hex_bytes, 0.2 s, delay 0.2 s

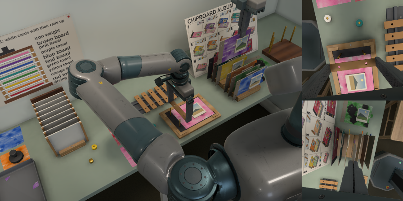R 329 673 983, 0 100 -1, 51 0 -86, 1. L 58 886 765, 0 100 0, -51 0 86, 119. Camera 966, -5 73 68, 100 7 0

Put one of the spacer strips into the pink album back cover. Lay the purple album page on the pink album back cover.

7F78007FD8008007FFFFF8098058318008007FF1D5
